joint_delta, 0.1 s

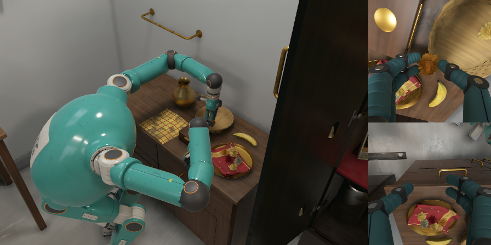R joints 127 73 -73 128 103 -90 -44, 423 -139 137, 0 0 -100, -63 78 0, 52, tips 0 -35 145, 12 34 146, -12 34 147. L joints 113 69 -63 104 -87 95 119, 544 187 103, 0 0 -100, 54 84 0, 27, tips 0 22 145, 12 -22 146, -12 -23 146. Torso joints 219. Base. Camera 270 -1040 1213, 8 74 -67, 99 -12 -1

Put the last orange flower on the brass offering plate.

R500500500500500501500501t500500500i500500500m500501499 L527419493468489515469485t500497499i500503499m500503499 B500500500
